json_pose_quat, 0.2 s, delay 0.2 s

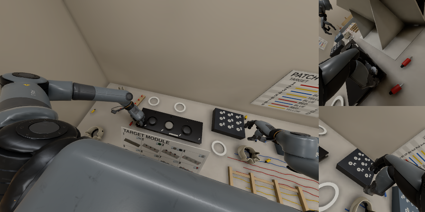R 451 -399 176, 0 1 -100, 100 2 0, 52, tips 17 12 124, 27 81 124, 6 81 125, -13 40 67. L 374 255 58, -2 2 -100, 24 97 1, 23, tips 17 -19 124, 26 -74 125, 6 -44 75, -13 -40 67. Base. Head 17 57. Camera 117 21 755, 52 16 -84, 29 -96 0
{"right": {"position": [0.451, -0.399, 0.176], "rotation": [0.003, -0.699, -0.716, -0.002], "gripper": 0.052, "thumb": [0.017, 0.012, 0.124], "index": [0.027, 0.081, 0.124], "middle": [0.006, 0.081, 0.125], "ring": [-0.013, 0.040, 0.067]}, "left": {"position": [0.374, 0.255, 0.058], "rotation": [0.009, -0.120, -0.993, -0.007], "gripper": 0.023, "thumb": [0.017, -0.019, 0.124], "index": [0.026, -0.074, 0.125], "middle": [0.006, -0.044, 0.075], "ring": [-0.013, -0.040, 0.067]}, "base": [0.000, 0.000, 0.000], "head": [0.299, 1.000]}

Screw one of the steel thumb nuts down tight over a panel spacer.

{"right": {"position": [0.451, -0.399, 0.177], "thumb": [0.017, 0.013, 0.124], "ring": [-0.013, 0.040, 0.068]}, "left": {"position": [0.373, 0.254, 0.059], "rotation": [0.008, -0.035, -0.999, -0.002], "gripper": 0.024, "middle": [0.006, -0.044, 0.074], "ring": [-0.013, -0.040, 0.066]}}
